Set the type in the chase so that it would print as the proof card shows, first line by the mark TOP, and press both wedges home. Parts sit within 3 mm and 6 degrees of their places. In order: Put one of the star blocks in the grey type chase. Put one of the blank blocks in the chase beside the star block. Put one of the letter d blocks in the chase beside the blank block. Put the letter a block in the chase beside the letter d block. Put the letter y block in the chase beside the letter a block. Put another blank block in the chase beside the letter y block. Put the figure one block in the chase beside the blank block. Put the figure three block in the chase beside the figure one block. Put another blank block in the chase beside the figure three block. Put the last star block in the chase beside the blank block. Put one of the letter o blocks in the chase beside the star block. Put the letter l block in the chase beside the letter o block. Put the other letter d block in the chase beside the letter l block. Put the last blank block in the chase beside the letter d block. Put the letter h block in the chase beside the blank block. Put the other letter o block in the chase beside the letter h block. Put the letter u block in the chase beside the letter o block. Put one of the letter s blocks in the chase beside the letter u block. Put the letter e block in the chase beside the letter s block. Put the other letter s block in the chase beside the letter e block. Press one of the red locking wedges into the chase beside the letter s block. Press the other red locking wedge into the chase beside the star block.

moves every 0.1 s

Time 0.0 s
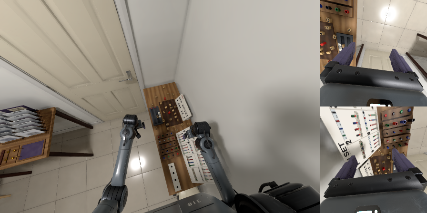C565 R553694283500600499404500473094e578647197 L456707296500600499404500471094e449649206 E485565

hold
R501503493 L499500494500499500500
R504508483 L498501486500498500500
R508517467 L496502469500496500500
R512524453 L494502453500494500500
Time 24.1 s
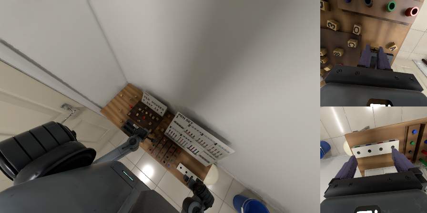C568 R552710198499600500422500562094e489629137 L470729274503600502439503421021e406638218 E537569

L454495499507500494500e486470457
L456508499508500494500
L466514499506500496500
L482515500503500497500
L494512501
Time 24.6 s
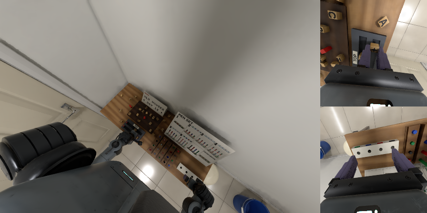C568 R551710198499600500422500562094e489629137 L451732274511599512439517422021e401628204 E537569

L500507501501500500500
hold
hold
hold
L501503499
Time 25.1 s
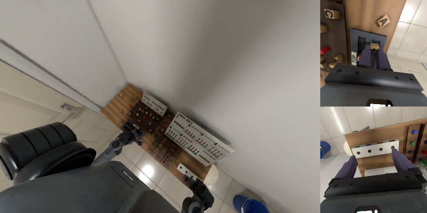C568 R552710198499600500422500562094e489629137 L451734274511598513439517422021e402629204 E537569

L501505497
L501505497
L500504498499499501500
L501503499496499503500
L501503499493500505500
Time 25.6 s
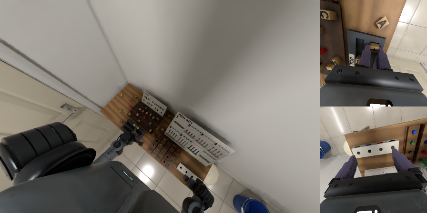C568 R552710198499600500422500562094e489629137 L452736273509599511440514421021e403630205 E537569

L502504500491500507500
L503503500492500507515
L502502500495500504508
L501502500
hold
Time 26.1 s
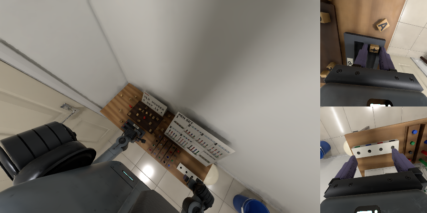C568 R552710198499600500422500562094e489629137 L453738273500600500439500421036e406635211 E537569

hold
hold
hold
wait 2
L500491501500501500500
L500482505500504500500
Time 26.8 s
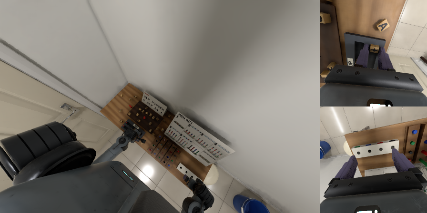C568 R552710198499600500422500562094e489629137 L453737273500600500439500421029e406634210 E537569

L500479520500516500500
L500481537500528500500
L501485552500536500500
L501490558500540500500
L501494558499541501500
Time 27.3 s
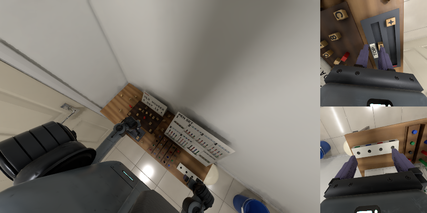C568 R552710198499600500422500562094e489629137 L453728294500600500407500463029e409641221 E537569

L500498558499541501500
L500502558500541500500e515516556
L501505556500540500500e506510561
L500507552500536500500
L501507545500531500500
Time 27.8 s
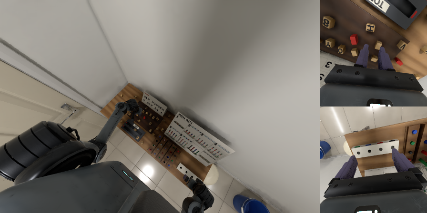C568 R551710198499600500422500562094e489629137 L454729324499600500407499537029e416648252 E537569

L500506531500522500500
L500505519500513500500
L500504507
L500501502500501500500
hold
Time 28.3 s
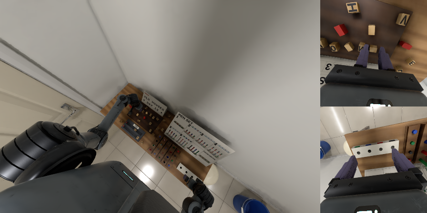C568 R552710198499600500422500562094e489629137 L454732334499600500418499558029e416647264 E537569

L500500500
L500501500
L501507501
L501512502500501500500
L500513502
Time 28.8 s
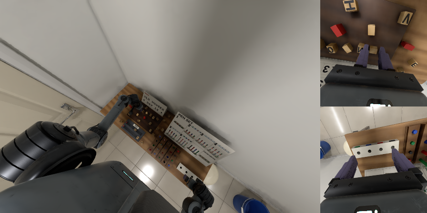C568 R552710198499600500422500562094e489629137 L454735334499600500419499558029e415647266 E537569

L500512500
hold
L500502500
hold
L500500500500500500484
L500500500
hold
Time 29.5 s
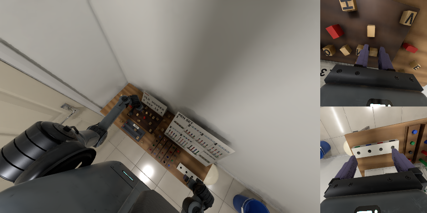C568 R552710198499600500422500562094e489629137 L454738334499600500419499558029e414647267 E537569

hold
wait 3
L500500500500500500491
hold
hold
L500491500
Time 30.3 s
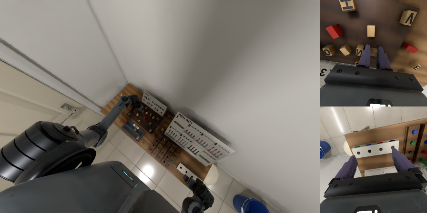C568 R552710198499600500422500562094e489629137 L454737334499600500419499558021e414647267 E537569

L500480496500502500500
L498475481501514501500
L496476463502528502500
L492482450503538503500
L491489444504544503500
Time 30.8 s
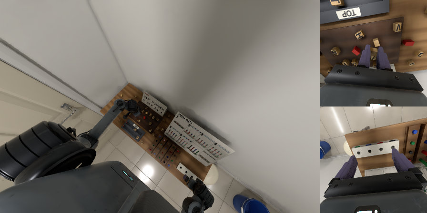C568 R552710198499600500422500562094e489629137 L451725318497600506452493588021e405645256 E537569

L491494441504547502500
L493497438504547501500
L495502437504547499500
L495507438504546498500
L494513444504542498500
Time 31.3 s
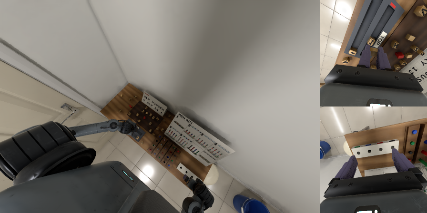C568 R551710198499600500422500562094e489629137 L447726286505599514536485592021e372623264 E537569

L495518454503535498500
L497519472502522499500
L500516489501510499500
L501509498
L500503500500501500500
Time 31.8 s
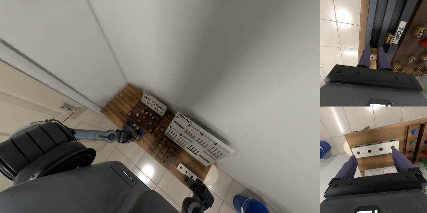C568 R552710198499600500422500562094e489629137 L446734276511598514560482578021e371620269 E537569

hold
hold
L504503499
L506506498
L504506497
L500504498500500501500
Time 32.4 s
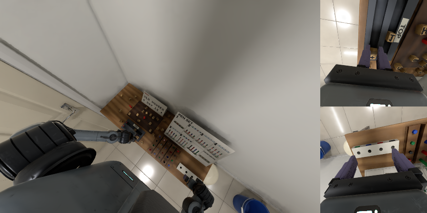C568 R552710198499600500422500562094e489629137 L447736275511598514560482578021e373622268 E537569

L499504499496500503500
L501504500492500506500
L501504500491500507500
L502504499492500506515
L501503500495500504508
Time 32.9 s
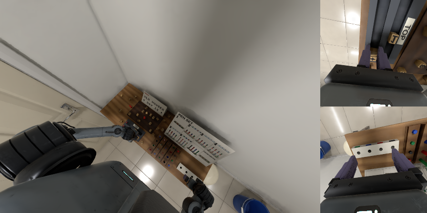C568 R551710198499600500422500562094e489629137 L448738275501600503561497579021e377627266 E537569

L501502500
hold
hold
hold
L500500500
hold
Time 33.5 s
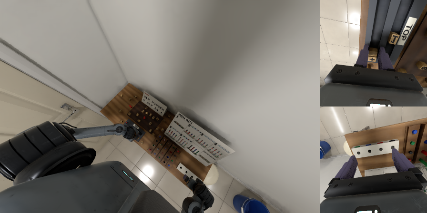C568 R552710198499600500422500562094e489629137 L448738275500600501561499579029e378628266 E537569

hold
L502489500
L508479501
L525478507500502500500
L545482513499504500500
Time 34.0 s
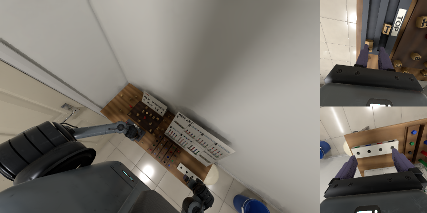C568 R551710198499600500422500562094e490629137 L455730276500600501563499578029e380629265 E537569

L559487517500505500500e548536491
L563494518500505501500e558536493
L563499518500505501500
L563502518500505500500
L559506517500505500500
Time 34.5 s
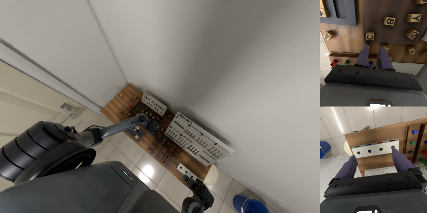C568 R552710198500600500422500562094e490629137 L489729286500600501570499571029e410646265 E537569

L552508515500504500500
L537507511500503500500
L521505507
L508503503
hold
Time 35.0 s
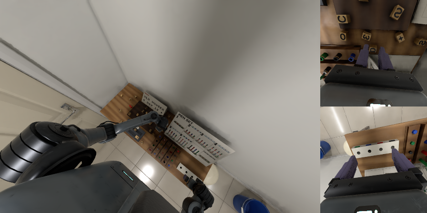C568 R551710198499600500422500562094e490629137 L504732290500600501573500569029e427648271 E537569

hold
hold
hold
L501504498500501500500
L502509497500502500500
L501513499
